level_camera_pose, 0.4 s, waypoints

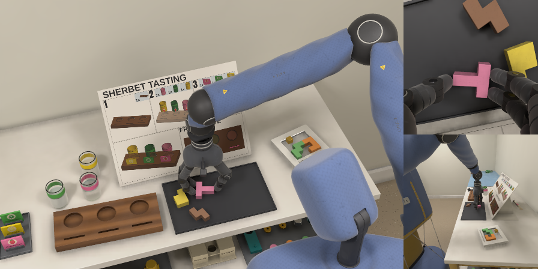R -61 1359 1136, 0 100 0, -100 0 4, 52, tips 0 -38 177, 15 37 178, -15 37 178. Base. Camera 1389, -4 71 70, 100 5 0
R485840534500600500400500504052t500500500i500500500m500500500 B500500500

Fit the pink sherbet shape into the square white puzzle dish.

R485840534500600500400500504034t500509497i500493498m500493498
